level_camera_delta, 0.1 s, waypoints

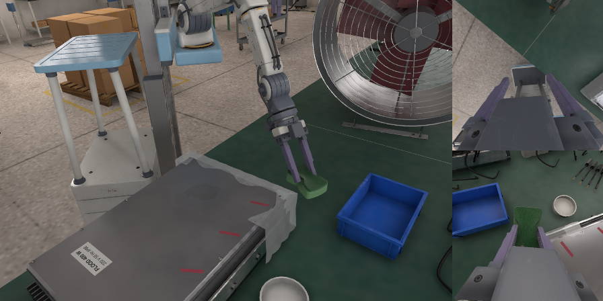R 177 501 670, 27 81 -52, -89 1 -46, 40. L 196 217 1428, 0 100 0, 10 0 -100, 80. Camera 698, -3 53 85, 100 5 0

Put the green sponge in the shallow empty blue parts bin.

R580500500498489499498 L500499500
